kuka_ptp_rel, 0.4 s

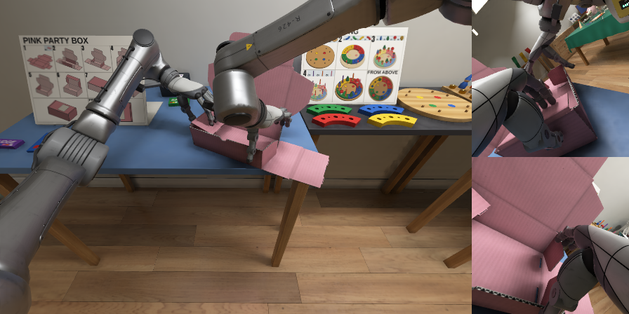R joints 123 36 -110 103 -99 85 -54, 595 -79 866, 14 -12 -98, 75 -63 19, 104, tips 7 -29 124, 25 131 122, 6 134 121, -11 133 118. L joints 70 31 -21 62 112 -104 -64, 689 101 872, -15 -34 -93, 37 85 -37, 48, tips 14 -20 133, 25 -83 135, 6 -86 134, -11 -83 131. Torso joints 502. Base. Head 0 41. Camera 140 1 1208, 75 0 -66, 0 -100 0

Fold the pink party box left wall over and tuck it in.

R: PTP_REL {A1 -0.09, A2 -0.02, A3 -0.05, A4 0.09, A5 -0.11, A6 -0.04, A7 0.17}
R: SET_thumb({thumb_x -0.5, thumb_y -1.8, thumb_z -1.6})
R: SET_middle({middle_x -0.2, middle_y -1.3, middle_z 1.0})
L: PTP_REL {A1 -0.11, A2 -0.39, A3 1.10, A4 -2.26, A5 1.45, A6 -0.64, A7 -0.63}
L: GRIP(29.8)
L: SET_thumb({thumb_x 0.5, thumb_y -1.9, thumb_z 0.7})
L: SET_index({index_x 0.1, index_y 0.9, index_z 0.1})
L: SET_middle({middle_x 0.0, middle_y 2.7, middle_z 0.4})
L: SET_ring({ring_x 0.0, ring_y 1.4, ring_z 0.1})
